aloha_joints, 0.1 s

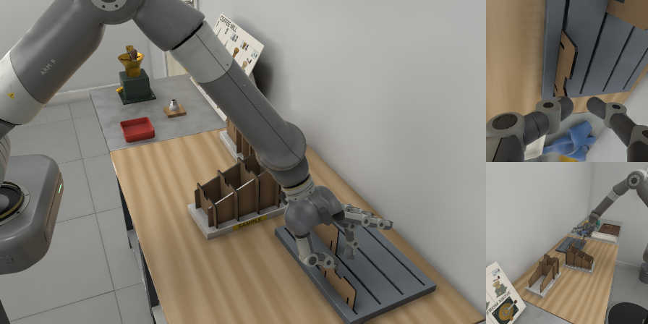R joints -6 41 -12 103 -25 15 -5, 715 -87 111, 40 -22 -89, 88 37 30, 16, tips 0 -5 171, 30 126 155, 0 35 178, -30 126 156. Torso joints 855. Camera 415 -767 825, 13 83 -55, 99 -16 -1
[-0.109, 0.712, -0.201, 1.806, -0.434, 0.262, -0.079, 0.10, 0.000, -0.005, 0.171, 0.030, 0.126, 0.155, 0.000, 0.035, 0.178, -0.030, 0.126, 0.156, 0.855]

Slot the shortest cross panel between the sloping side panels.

[-0.118, 0.728, -0.214, 1.804, -0.431, 0.247, -0.066, 0.10, 0.000, -0.004, 0.171, 0.030, 0.126, 0.155, 0.000, 0.034, 0.178, -0.030, 0.126, 0.156, 0.855]
